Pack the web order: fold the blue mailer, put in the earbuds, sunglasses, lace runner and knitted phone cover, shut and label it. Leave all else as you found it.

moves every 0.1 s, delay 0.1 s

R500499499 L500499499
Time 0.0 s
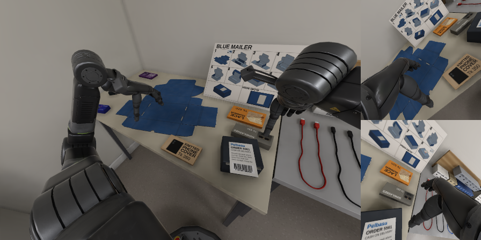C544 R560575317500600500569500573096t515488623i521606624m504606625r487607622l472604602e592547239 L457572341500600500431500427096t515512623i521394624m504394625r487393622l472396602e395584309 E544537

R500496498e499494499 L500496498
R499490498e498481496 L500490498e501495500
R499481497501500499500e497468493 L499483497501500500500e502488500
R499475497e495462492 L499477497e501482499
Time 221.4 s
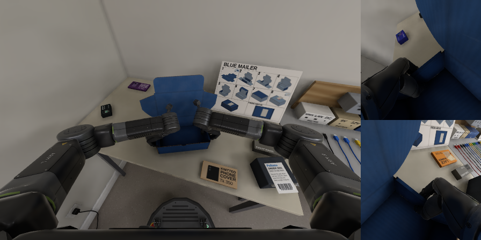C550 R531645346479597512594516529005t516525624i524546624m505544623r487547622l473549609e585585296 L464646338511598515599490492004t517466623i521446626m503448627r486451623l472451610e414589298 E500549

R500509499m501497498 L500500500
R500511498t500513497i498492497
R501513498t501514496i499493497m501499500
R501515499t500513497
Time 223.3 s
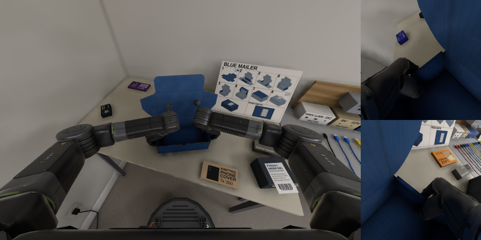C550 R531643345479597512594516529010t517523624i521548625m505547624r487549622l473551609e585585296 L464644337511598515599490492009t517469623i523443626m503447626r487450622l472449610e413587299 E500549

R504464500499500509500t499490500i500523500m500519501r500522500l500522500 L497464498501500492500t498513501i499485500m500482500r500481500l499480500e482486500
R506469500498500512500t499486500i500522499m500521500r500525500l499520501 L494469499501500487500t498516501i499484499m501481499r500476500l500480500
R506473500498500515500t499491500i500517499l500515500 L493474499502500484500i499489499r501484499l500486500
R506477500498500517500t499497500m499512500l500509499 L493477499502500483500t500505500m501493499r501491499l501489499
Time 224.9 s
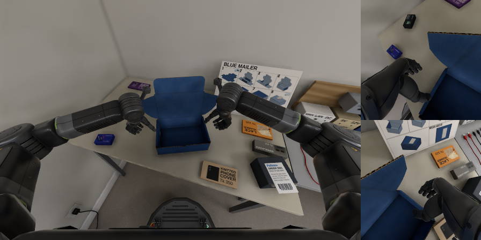C550 R533621346450586509584546528047t515515624i521577625m504578625r487578622l473580609e600577290 L452623337539592504582467454079t515501625i521407625m504406626r487405622l472406608e385575287 E500549

L470501500503540506500i500494499r500494500l499493496
L470501500503540506500i500496499l499496498
L470501499504540505500
L471501499504539505500
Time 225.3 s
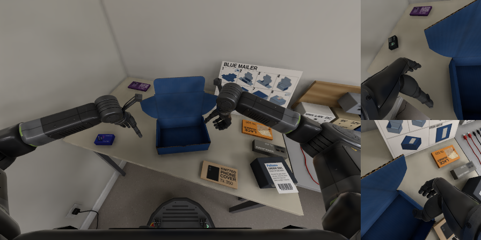C550 R533621346450586509584546528047t515515624i521577625m504578625r487578622l473580609e600577290 L440624337529595487547474415096t515512622i521398625m504394626r487394622l472398603e373569275 E500549

L471501498505539504500
L471501498505540503500
L470501498505539502500
L471501499506539502500
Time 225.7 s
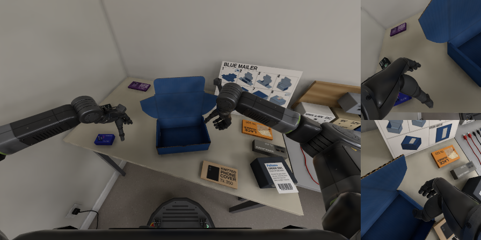C550 R533621346450586509584546528047t515515624i521577625m504578625r487578622l473580609e600577290 L427625336514597481495481402096t515512622i521395625m504394626r487393622l472396602e366564264 E500549

L471502498506538501500
L472502498506538500500
L472501498506538499500
L471501497507539499500
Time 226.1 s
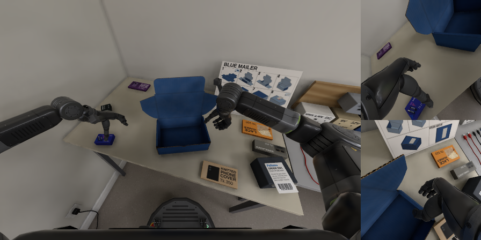C550 R533621346450586509584546528047t515515624i521577625m504578625r487578622l473580609e600577290 L415626336503599484445488417096t515512622i521395625m504394626r487393622l472396602e363562257 E500549

L471501497507540498500e502502505
L471501497507540498500
L470501498506541498500
L469502497506541498500
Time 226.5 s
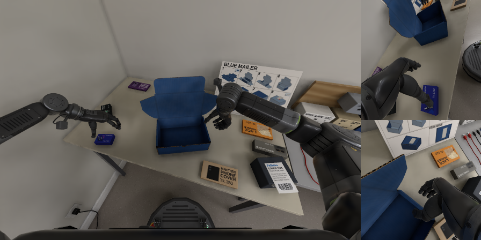C550 R533621346450586509584546528047t515515624i521577625m504578625r487578622l473580609e600577290 L402627336499600493410496457096t515512622i521395625m504394626r487393622l472396602e364563259 E500549

L475501498506535498500
L487500498503519499500
R501499499 L497499499501507501500
hold
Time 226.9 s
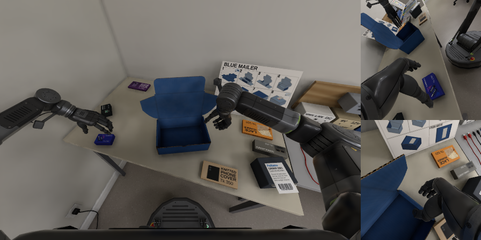C550 R533621346450586509584546528047t515515624i521577625m504578625r487578622l473580609e600577290 L392628335501600500400501501096t515512622i521395625m504394626r487393622l472396602e367566264 E500549

hold
hold
hold
hold
hold
